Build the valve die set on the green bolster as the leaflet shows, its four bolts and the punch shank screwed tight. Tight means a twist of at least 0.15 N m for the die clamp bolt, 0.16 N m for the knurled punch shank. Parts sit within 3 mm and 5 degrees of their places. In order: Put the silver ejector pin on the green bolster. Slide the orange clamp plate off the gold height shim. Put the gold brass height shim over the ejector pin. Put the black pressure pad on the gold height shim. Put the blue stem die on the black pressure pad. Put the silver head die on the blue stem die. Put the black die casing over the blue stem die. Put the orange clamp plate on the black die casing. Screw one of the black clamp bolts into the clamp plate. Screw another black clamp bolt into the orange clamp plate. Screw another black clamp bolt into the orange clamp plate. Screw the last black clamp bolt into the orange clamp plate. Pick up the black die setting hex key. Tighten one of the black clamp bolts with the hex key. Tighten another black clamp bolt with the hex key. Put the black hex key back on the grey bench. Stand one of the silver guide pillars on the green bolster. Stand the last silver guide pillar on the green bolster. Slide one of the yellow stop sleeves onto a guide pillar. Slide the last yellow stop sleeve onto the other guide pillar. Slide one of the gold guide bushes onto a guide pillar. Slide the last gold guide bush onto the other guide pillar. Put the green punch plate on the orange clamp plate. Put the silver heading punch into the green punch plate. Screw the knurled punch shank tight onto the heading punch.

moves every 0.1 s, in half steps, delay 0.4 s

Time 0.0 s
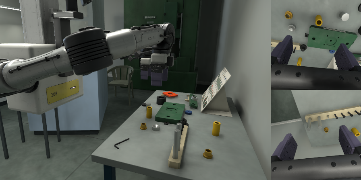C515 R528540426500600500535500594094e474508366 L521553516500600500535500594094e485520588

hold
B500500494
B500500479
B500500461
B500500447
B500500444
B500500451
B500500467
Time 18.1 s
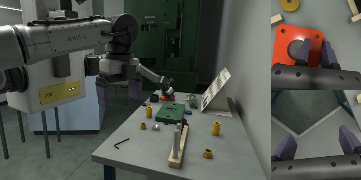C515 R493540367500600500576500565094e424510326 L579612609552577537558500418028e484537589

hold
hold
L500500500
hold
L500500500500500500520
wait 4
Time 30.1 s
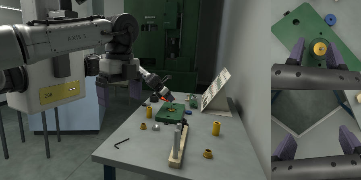C515 R493540367500600500576500565094e424510326 L559592543563574522533500406049e476534593

L442506554488500535500e451490509
L442510554488500535500e453488509
L440514556487500537500e457490507
L438522558488500535500e466490504
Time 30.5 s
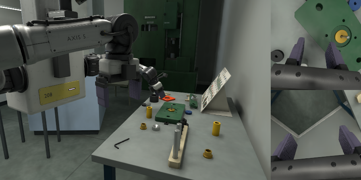C515 R493540367500600500576500565094e424510326 L546592555542590515533500406049e463531597

L438532558488500533500e472492502
L453538543492500526500e486496501
L472540526495500518500
L489526511
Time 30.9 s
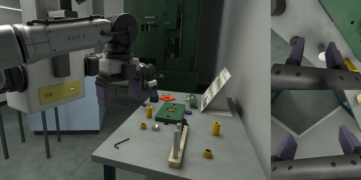C515 R493540367500600500576500565094e424510326 L534594567517598506533500406049e453529598

hold
L500502500
hold
L498502498500500500518
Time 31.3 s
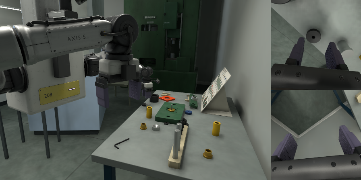C515 R493540367500600500576500565094e424510326 L525602575500600500533500406049e452528598

L494514498
L488532497
L488546497
L492552497
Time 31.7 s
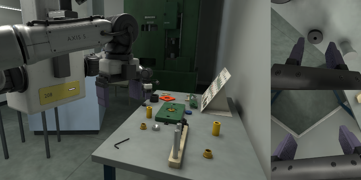C515 R493540367500600500576500565094e424510326 L525603575500600500533500406049e452528598

L498546498
L500534500e512514499
L500516500e504508500
L498504500e500504500
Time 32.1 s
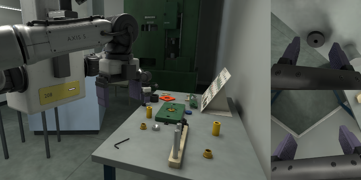C515 R493540367500600500576500565094e424510326 L523612574500600500533500406067e454529598

hold
hold
L500500500500500500460
L500500500500500500460
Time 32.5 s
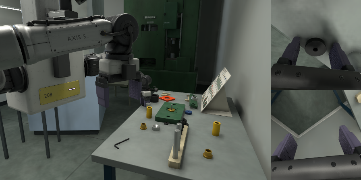C515 R493540367500600500576500565094e424510326 L523616574500600500533500406067e455530598

L500500500500500500460
hold
L500500500500500502460
L500500500500500500460
L500500500500500500460
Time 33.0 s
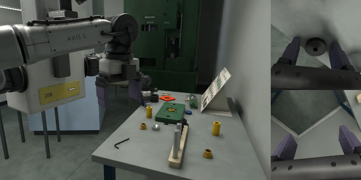C515 R493540367500600500576500565094e424510326 L523616574500600500533500406066e455530598

L500500502500500500490
L500498500500500500490
L500484500500500500490
L502464498
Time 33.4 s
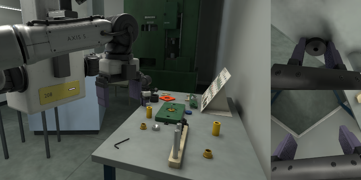C515 R493540367500600500576500565094e424510326 L523616574500600500533500406044e455530598

L511440493
L521426481e496494500
L538428465e520502497
L554440449e547508493
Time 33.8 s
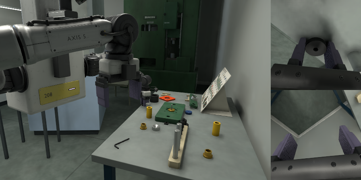C515 R493540367500600500576500565094e424510326 L523615574500600500533500406043e455530598

L564458436e569510489
L571476431e583514482
L575488429e590512476
L573498429e590514470
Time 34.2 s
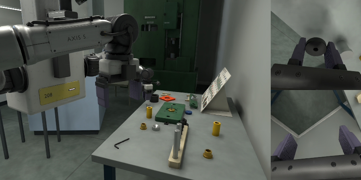C515 R493540367500600500576500565094e424510326 L528600569500600500533500406043e458529597

L573498429e588514466
L573500429e589518460
L571500433
L564502438
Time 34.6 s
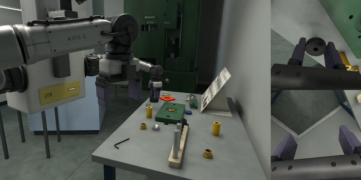C515 R493540367500600500576500565094e424510326 L541595556499600500533500406043e472531594

L549508453
L532514470
L513512487
hold
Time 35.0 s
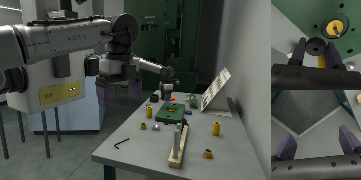C515 R493540367500600500576500565094e424510326 L557595541499600500533500406043e490534586

L500500502
hold
hold
L500502500
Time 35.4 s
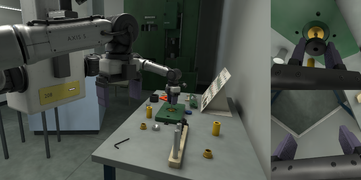C515 R493540367500600500576500565094e424510326 L564598533500600500533500406043e499536580

L500504500
L500506500
L500508500
L500510500
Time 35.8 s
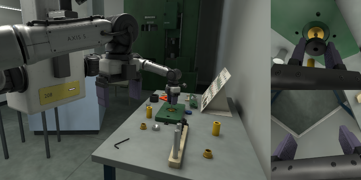C515 R493540367500600500576500565094e424510326 L564598534500600500533500406043e499536580

L500510500
L500510500
L500508500
L500508500
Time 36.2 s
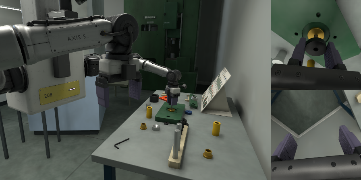C515 R493540367500600500576500565094e424510326 L564600534500600500533500406043e499536580

L500510500
L500512500
L500510500
L500510500
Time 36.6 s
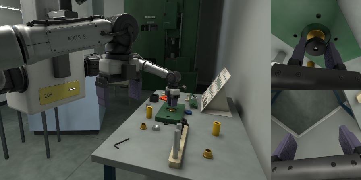C515 R493540367500600500576500565094e424510326 L564601534500600500533500406043e499537580

L500510500
L500510500
L500508500
L500510500
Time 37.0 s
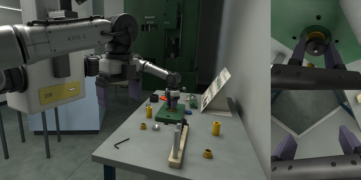C515 R493540367500600500576500565094e424510326 L564604534500600500533500406043e500537579

L500510500
L500510500
L500508500
L500506500
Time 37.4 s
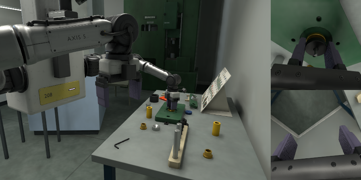C515 R493540367500600500576500565094e424510326 L564607534500600500533500406043e500537579

hold
hold
L500500500
hold
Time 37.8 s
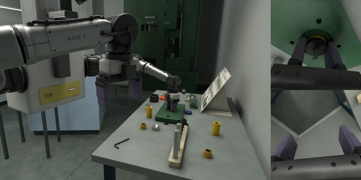C515 R493540367500600500576500565094e424510326 L564608534500600500533500406043e500538579

hold
hold
L500500500500500500510
hold
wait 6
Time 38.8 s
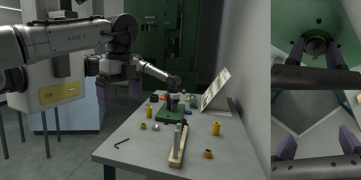C515 R493540367500600500576500565094e424510326 L564608534500600500533500406053e500538579

L500476500500500500513
L502454500
L508444501
L518452501500504500500
L546466505500508500500
L574482507500514500500
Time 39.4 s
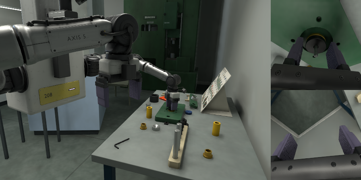C515 R493540367500600500576500565094e424510326 L564603534500600500533500406053e499537579

L596498506500520500500
L606512507500522500500
L598532509502522500500
L582548508502520498500
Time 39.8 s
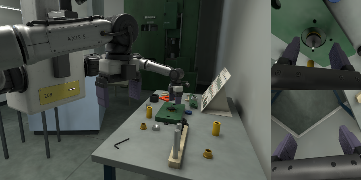C515 R493540367500600500576500565094e424510326 L573596535500600500528500404066e504537576

L552556505500516498500
L526552502500510498500
L508532503
L502512502
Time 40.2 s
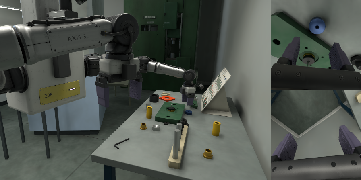C515 R493540367500600500576500565094e424510326 L591600536499600500514500401066e514540565

hold
hold
L498518500e504496496
L496534500e504502494
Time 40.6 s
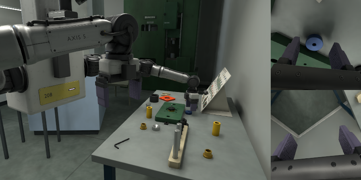C515 R493540367500600500576500565094e424510326 L597608536500600500508500400066e519545557

L498538500e505512492
L498532502
L500518500
hold
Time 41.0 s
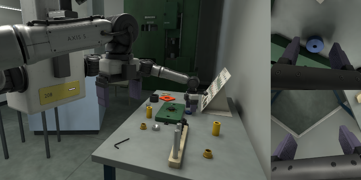C515 R493540367500600500576500565094e424510326 L596611537500600500508500400066e520544557

hold
hold
L500500500500500500460
L500500500500500500460
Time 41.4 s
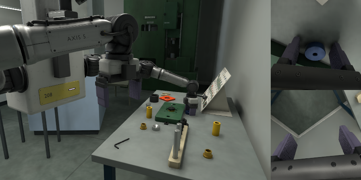C515 R493540367500600500576500565094e424510326 L596616537500600500508500400066e520547556

L500500500500500500460
hold
L500500500500500500460
L500500500500500500460
L500500500500500500490
L500500500500500500490
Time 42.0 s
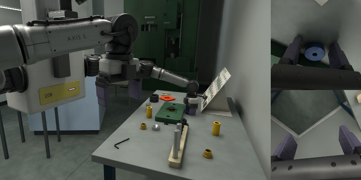C515 R493540367500600500576500565094e424510326 L596616537500600500508500400054e520547556

L500496500500500500490
L498480500
L496460500
L486434501
L468418500
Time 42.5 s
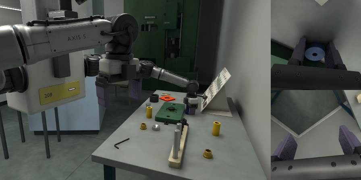C515 R493540367500600500576500565094e424510326 L596616537500600500508500400044e520547556

L440422494500500502500
L416442492
L402466489
L402484489
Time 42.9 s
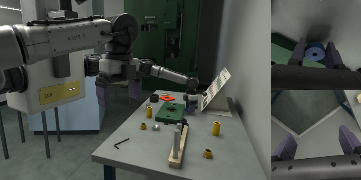C515 R493540367500600500576500565094e424510326 L595609536500600500508500400044e518544559

L422502493
L448514495
L476514496
hold
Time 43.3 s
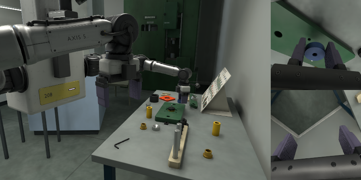C515 R493540367500600500576500565094e424510326 L579596535500600500508500400044e507538573

L500498500
L500498500
hold
L500502500
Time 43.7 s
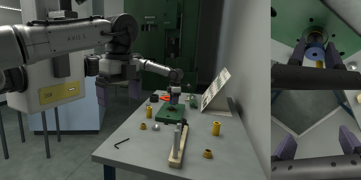C515 R493540367500600500576500565094e424510326 L567598534500600500508500400044e500537579

L500504500
L500506500
L500508500
L500510500
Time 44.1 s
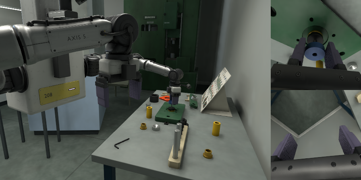C515 R493540367500600500576500565094e424510326 L567598534500600500508500400044e500537579

L502510500
L502510500500500498500
L500510500
L500510502
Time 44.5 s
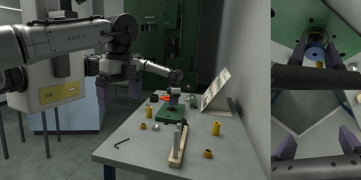C515 R493540367500600500576500565094e424510326 L567600534500600500508500400044e501537578

L500510502
L500510500
L500510500
L500510500
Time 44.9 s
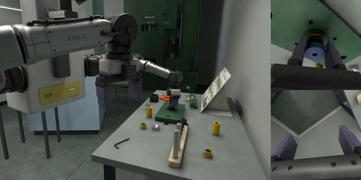C515 R493540367500600500576500565094e424510326 L567602534500600500508500400044e501537578

L500510500
hold
hold
hold
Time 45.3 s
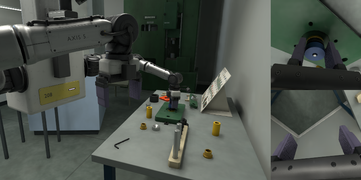C515 R493540367500600500576500565094e424510326 L567604534500600500508500400044e501538578

L500500500500500500510
hold
hold
hold
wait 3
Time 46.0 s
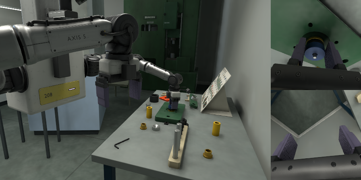C515 R493540367500600500576500565094e424510326 L567605534500600500508500400047e501538578

hold
L500478500500500500513
L500458498
L493454487
L482466469
L468478442
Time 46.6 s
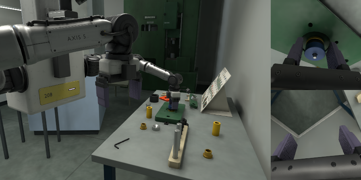C515 R493540367500600500576500565094e424510326 L567605534500600500508500400054e501537578

L455488419
L448494406
L446500404
L446504402e536504472
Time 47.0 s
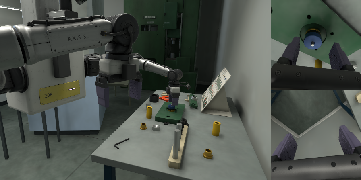C515 R493540367500600500576500565094e424510326 L564596529501600500508500400067e501536578

L446506402
L447508400
L444518404
L448528408
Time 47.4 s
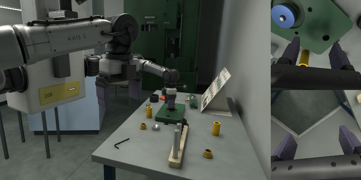C515 R493540367500600500576500565094e424510326 L553595510501600500508500400067e506538574

L454538417
L468544442
L482544469
L493528489
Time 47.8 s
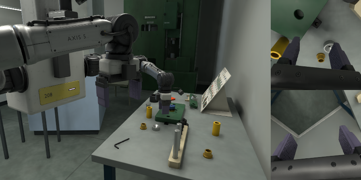C515 R493540367500600500576500565094e424510326 L543597492501600500508500400067e513540567

hold
hold
hold
hold
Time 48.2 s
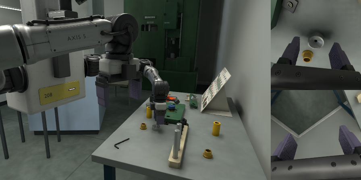C515 R493540367500600500576500565094e424510326 L536606479500600500508500400067e519545557

L490516501
L480532499
L484542499
L494538500
L500524500
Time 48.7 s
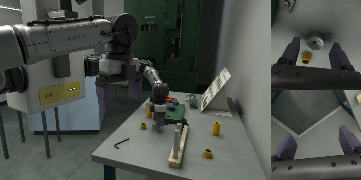C515 R493540367500600500576500565094e424510326 L536608478500600500508500400067e520546557

hold
L500500500
hold
L500500500500500500460
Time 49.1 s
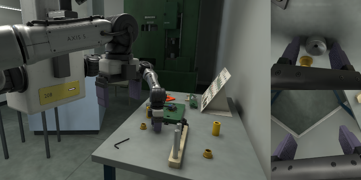C515 R493540367500600500576500565094e424510326 L533615478500600500508500400067e520548556

L500500500500500500460
L500500500500500500460
L500500500500500500460
L500500500500500500460
L500500500500500500460
L500496500500500500490
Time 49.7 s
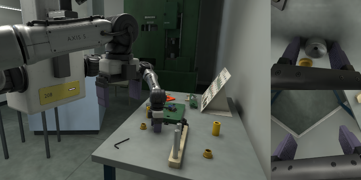C515 R493540367500600500576500565094e424510326 L533616478500600500508500400057e520548556

L502482502500500500490
L504462504500500500490e500476506
L513442519e491470519
L524430538
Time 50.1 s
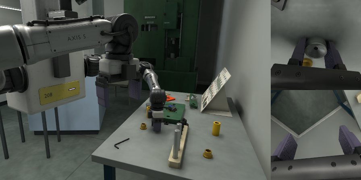C515 R493540367500600500576500565094e424510326 L533616478500600500508500400043e520548556

L534436560
L541450577
L548464585
L550474590
